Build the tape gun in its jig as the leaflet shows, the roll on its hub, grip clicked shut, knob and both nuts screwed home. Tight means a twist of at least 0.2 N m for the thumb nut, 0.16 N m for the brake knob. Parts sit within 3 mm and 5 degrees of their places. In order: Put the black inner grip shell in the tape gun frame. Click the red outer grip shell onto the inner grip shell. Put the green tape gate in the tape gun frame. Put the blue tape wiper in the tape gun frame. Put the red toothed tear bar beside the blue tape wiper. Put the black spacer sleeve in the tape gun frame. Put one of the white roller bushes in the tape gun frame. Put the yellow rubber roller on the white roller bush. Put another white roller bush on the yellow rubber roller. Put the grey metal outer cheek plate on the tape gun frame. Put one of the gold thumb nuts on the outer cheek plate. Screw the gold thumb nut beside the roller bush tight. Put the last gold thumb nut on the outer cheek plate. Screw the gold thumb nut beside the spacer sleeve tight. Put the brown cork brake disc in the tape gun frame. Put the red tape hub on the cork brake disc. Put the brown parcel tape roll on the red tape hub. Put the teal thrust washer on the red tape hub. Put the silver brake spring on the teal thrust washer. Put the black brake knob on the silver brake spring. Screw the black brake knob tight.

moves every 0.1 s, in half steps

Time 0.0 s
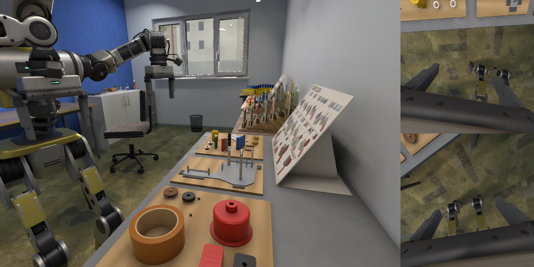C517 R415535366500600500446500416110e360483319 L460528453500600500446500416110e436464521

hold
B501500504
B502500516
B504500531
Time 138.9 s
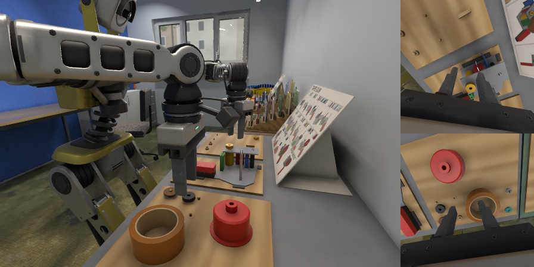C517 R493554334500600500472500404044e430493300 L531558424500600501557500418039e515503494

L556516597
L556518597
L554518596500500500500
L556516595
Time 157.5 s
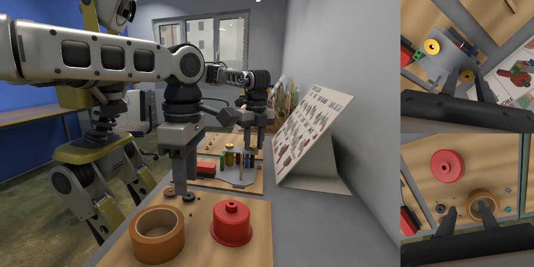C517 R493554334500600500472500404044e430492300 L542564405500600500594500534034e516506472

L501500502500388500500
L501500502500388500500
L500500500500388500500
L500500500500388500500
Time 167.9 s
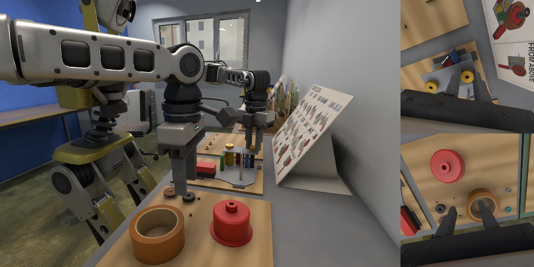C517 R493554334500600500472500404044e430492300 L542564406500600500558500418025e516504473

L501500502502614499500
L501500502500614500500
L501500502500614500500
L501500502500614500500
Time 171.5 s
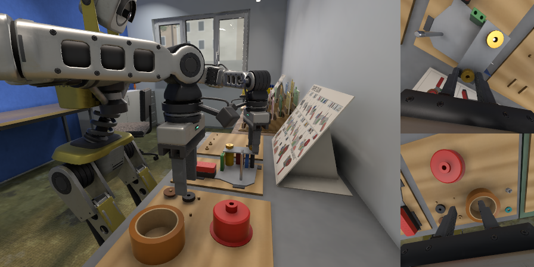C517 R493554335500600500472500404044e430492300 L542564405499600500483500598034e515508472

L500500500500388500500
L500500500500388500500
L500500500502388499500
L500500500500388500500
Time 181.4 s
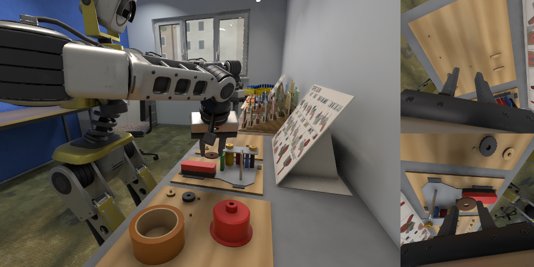C517 R509555381496589545400499493038e455498312 L532554468500600501565500424033e495499530

R586460529
R574472523
R560488520
R540508513
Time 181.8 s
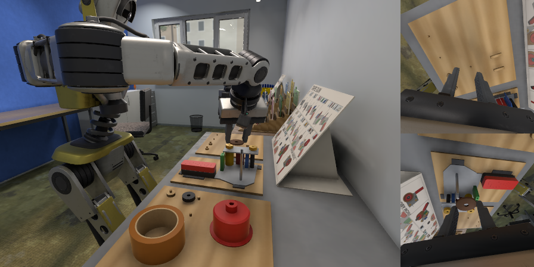C517 R526549387496589545400499493038e467497323 L532554468500600501565500424033e495499530

R522524507
R508524503 L500500500
R500516500
hold
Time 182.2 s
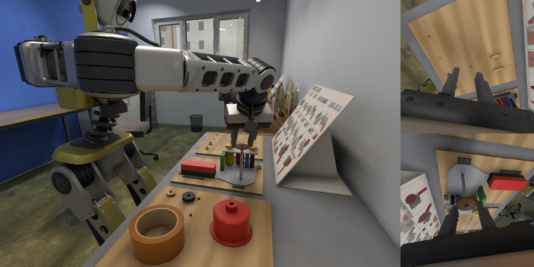C517 R529553387497589545400500493038e469499326 L532554468500600501565500424033e495499530

hold
hold
R501504502
R501506502e501492502
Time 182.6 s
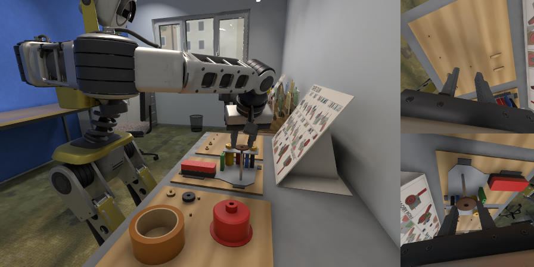C517 R529554388497589545400500493038e469499325 L532554468500600501565500424033e495499530

R500510500e501498502
R497510500
R497514500
R500514500
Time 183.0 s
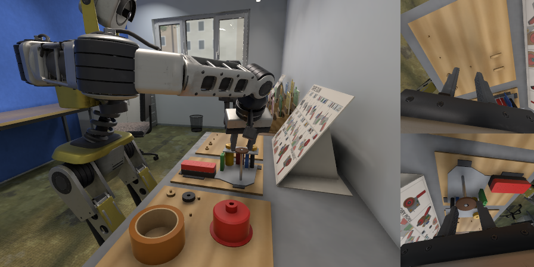C517 R528557387497589545400500493038e469499325 L532554469500600501565500424033e495498530

R500510500
hold
hold
R500510500
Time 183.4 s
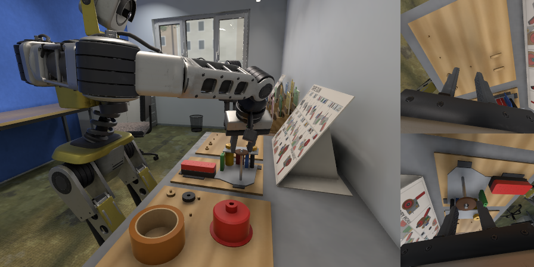C517 R528558388497589545400500493038e469500326 L532554469500600501565500424033e495498530

R500524500
R500542500
R500552500
R500556500
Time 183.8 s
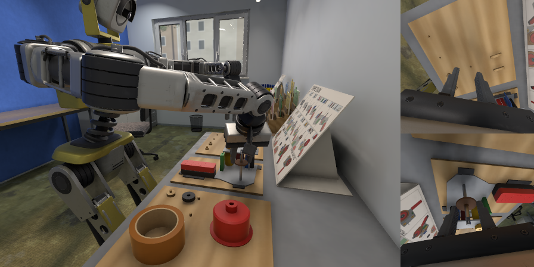C517 R529567388497589545400500493038e469504327 L532554468500600501565500424033e495498530

R500556500
R502550499
R502544499
R503532500
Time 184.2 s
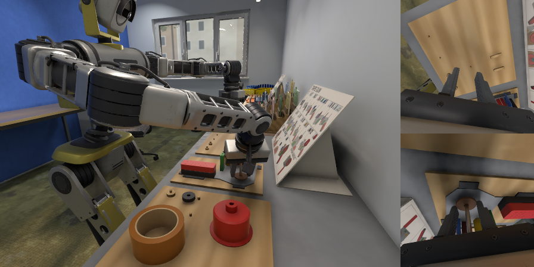C517 R529578387497589545400500493038e469510329 L532554468500600501565500424033e495498530

R502518499
R502508499
hold
hold
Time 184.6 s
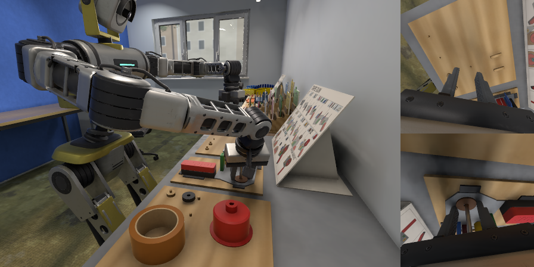C517 R529579387497589545400500493038e469512329 L532554469500600501565500424033e495498530

R500500500499500498514
R500500500499500498510
hold
hold
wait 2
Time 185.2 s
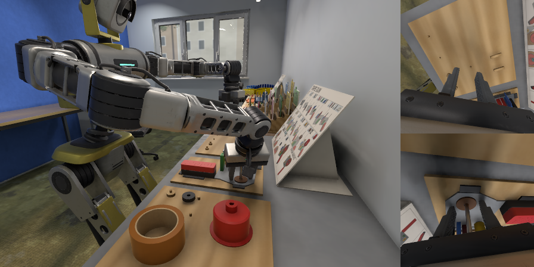C517 R529579387497589545400500493048e469511329 L532554468500600501565500424033e495498530

R500486500
R498468501
R498446501
R500432500
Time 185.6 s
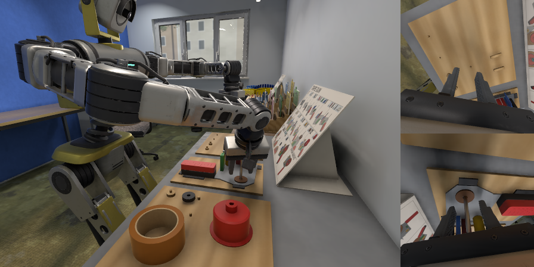C517 R529573388497589545400500493048e469508328 L532554468500600501565500424033e495498530

R502426499
R502428499e502456493
R499430496e496458490
R494438487497500500490
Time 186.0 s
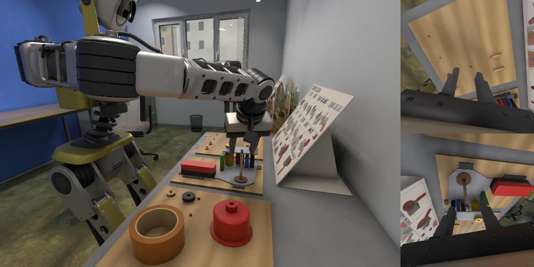C517 R529557387498589545400501493048e469499325 L532554469500600501565501424033e495499530

R487462458487500501500
R481488424479500500500
R476510399475500498500
R471524387472500498500
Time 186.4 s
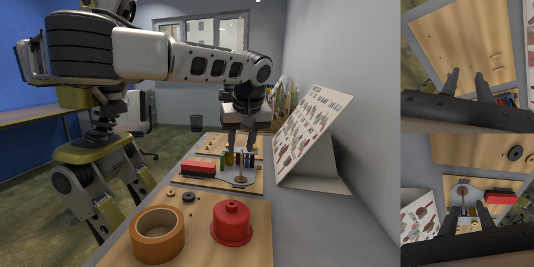C517 R525553372498595532400500494038e463494319 L532554469500600501565500424033e495499530

R468528384469500498500
R470528386469500498500
R472524392472500498500e460486469
R476522402475500498500
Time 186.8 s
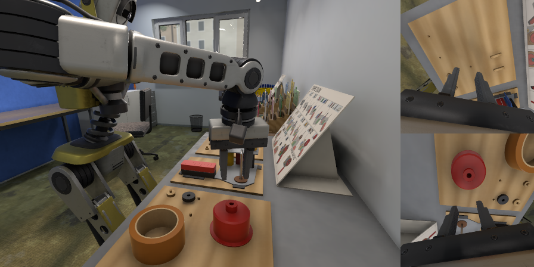C517 R518559347500599510400501494038e453492311 L532554468500600501565500424033e495499530

R482518428480500499500
R489512457487500501500
R496506480
hold
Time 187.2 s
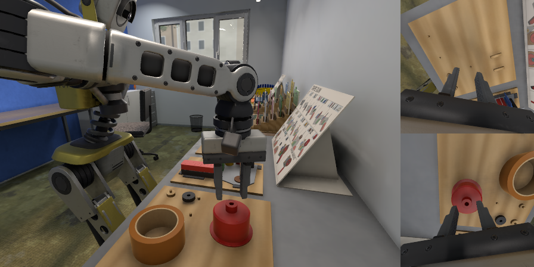C517 R515561336500600500400500494038e450491308 L532554469500600501565500424033e495499530

hold
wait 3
R501500502
hold
hold
